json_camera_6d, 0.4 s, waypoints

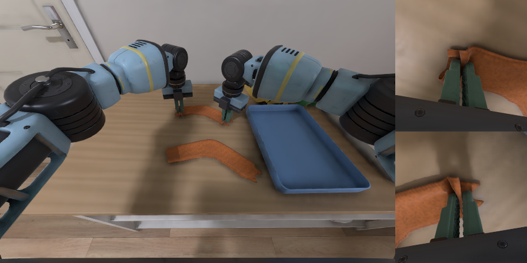R 115 -52 535, 1 66 75, 73 51 -46, 6. L -77 -96 574, 0 66 75, 99 -12 11, 5. Base. Head 0 49. Camera 1142, 0 -66 -75
{"right": {"position": [0.115, -0.052, 0.535], "rotation": [0.688, -0.548, 0.476, 0.726, 0.515, -0.456], "gripper": 0.006}, "left": {"position": [-0.077, -0.096, 0.574], "rotation": [-0.169, -0.742, 0.648, 0.986, -0.124, 0.114], "gripper": 0.005}, "base": [0.000, 0.000, 0.000], "head": [0.000, 0.849]}

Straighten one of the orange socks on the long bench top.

{"right": {"position": [0.112, -0.054, 0.538], "rotation": [0.688, -0.547, 0.477, 0.726, 0.516, -0.455], "gripper": 0.001}, "left": {"position": [-0.073, -0.096, 0.575], "rotation": [-0.169, -0.741, 0.650, 0.986, -0.130, 0.107], "gripper": 0.000}, "base": [0.000, 0.000, 0.000], "head": [-0.001, 0.848]}
